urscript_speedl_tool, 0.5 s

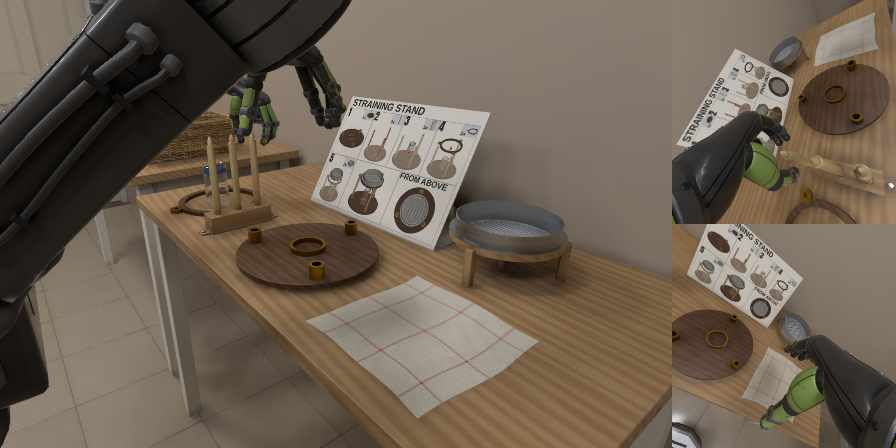R -66 94 594, 0 100 0, 82 0 58, 96, tips 15 -12 123, 21 106 124, 4 106 125, -13 107 122, -28 104 102. L -190 195 1004, 0 100 0, -97 0 26, 42, tips 15 -18 125, 24 -75 126, 6 -76 125, -10 -40 66, -21 -39 60. Base. Camera 395, 0 38 93, 100 1 0

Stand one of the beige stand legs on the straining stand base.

speedl(in_tool([0.000, 0.000, 0.000, 0.00, 0.00, 0.00]), a=5) # right
rq_move(0) # right
set_thumb([0.000, 0.000, 0.000]) # right
set_index([0.000, 0.000, 0.000]) # right
set_middle([0.000, 0.000, 0.000]) # right
set_ring([0.000, 0.000, 0.000]) # right
set_little([0.000, 0.000, 0.000]) # right
speedl(in_tool([0.002, 0.003, 0.052, 0.00, 0.00, 0.00]), a=5) # left
rq_move(143) # left
set_thumb([0.000, 0.000, 0.000]) # left
set_index([0.000, 0.000, 0.000]) # left
set_middle([0.000, 0.000, 0.000]) # left
set_ring([0.000, 0.000, 0.000]) # left
set_little([0.000, 0.000, 0.000]) # left
set_base([0.000, 0.000, 0.000])
